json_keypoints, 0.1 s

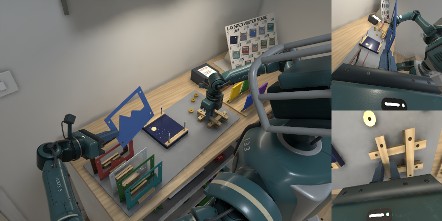R 420 -275 843, 0 0 -100, -3 -100 0, 17. L 483 222 1076, -5 -96 -29, -95 -3 30, 1. Base. Camera 9 515 1694, 48 -55 -69, -73 -68 3
{"right": {"points": [419.9, -275.0, 963.4, 420.4, -256.2, 843.5, 419.3, -293.3, 843.4]}, "left": {"points": [489.9, 336.8, 1110.3, 473.4, 221.6, 1079.0, 493.2, 222.3, 1072.8]}, "base": [0.0, 0.0, 0.000]}

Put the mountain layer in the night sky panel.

{"right": {"points": [419.6, -274.8, 963.6, 420.0, -258.4, 843.6, 418.9, -290.6, 843.5]}, "left": {"points": [483.7, 314.7, 1108.0, 472.2, 196.9, 1085.9, 490.8, 198.2, 1078.2]}}
